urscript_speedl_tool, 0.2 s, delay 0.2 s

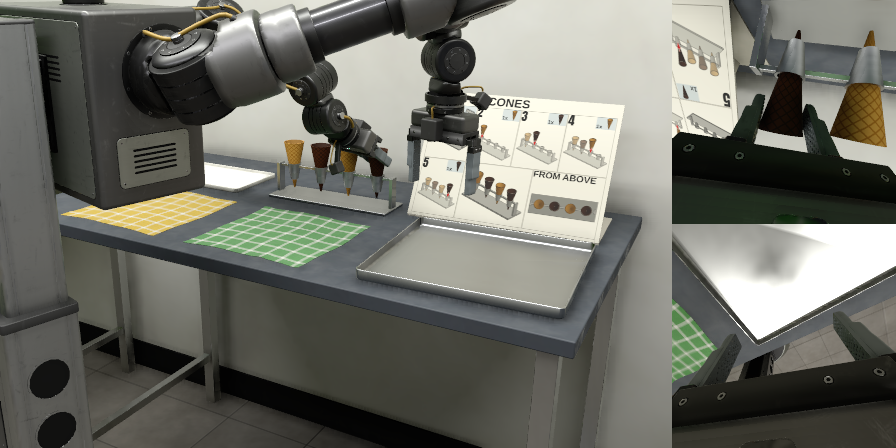R 184 336 1227, 0 100 0, 71 0 -70, 110. L 97 399 1647, 57 57 59, -72 0 70, 45. Base. Camera 1369, 0 32 95, 100 0 0

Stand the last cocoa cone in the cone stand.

speedl(in_tool([0.000, 0.000, 0.000, 0.00, 0.00, 0.00]), a=5) # right
rq_move(0) # right
speedl(in_tool([0.000, 0.002, 0.002, 0.00, 0.00, 0.00]), a=5) # left
rq_move(116) # left
set_base([0.000, 0.000, 0.00])
